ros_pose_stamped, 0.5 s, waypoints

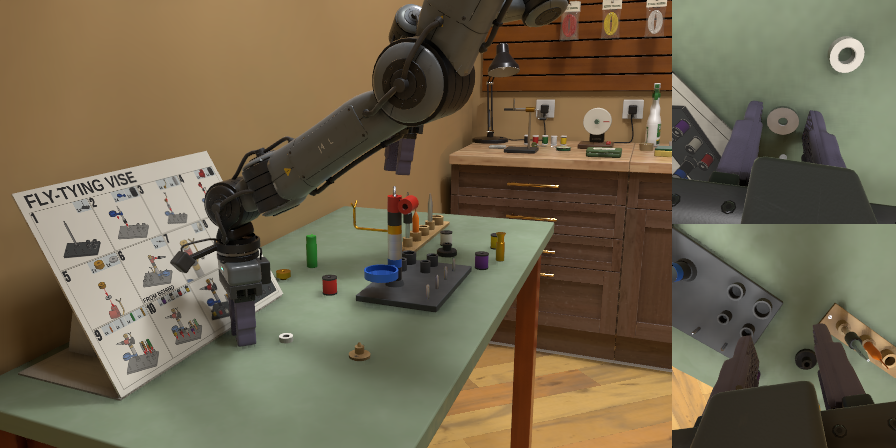R 330 -357 207, 11 8 -99, 59 -81 0, 48. L 486 77 13, 0 0 -100, -60 80 0, 36. Base. Camera 58 954 424, 29 -93 -24, -96 -29 -3
right_pose: {position: {x: 0.3297, y: -0.3569, z: 0.2072}, orientation: {x: -0.948, y: -0.311, z: -0.064, w: 0.022}}
right_gripper: {position: 0.0476}
left_pose: {position: {x: 0.4861, y: 0.0770, z: 0.0125}, orientation: {x: 0.314, y: -0.950, z: -0.001, w: 0.002}}
left_gripper: {position: 0.0357}
base: {forward: 0.0000, left: 0.0000, turn_left: 0.000}

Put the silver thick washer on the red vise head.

right_pose: {position: {x: 0.3299, y: -0.3567, z: 0.2075}, orientation: {x: -0.948, y: -0.310, z: -0.071, w: 0.023}}
left_pose: {position: {x: 0.4864, y: 0.0772, z: 0.0127}, orientation: {x: 0.309, y: -0.951, z: 0.001, w: -0.003}}
left_gripper: {position: 0.0000}
base: {forward: 0.0002, left: 0.0003, turn_left: 0.001}
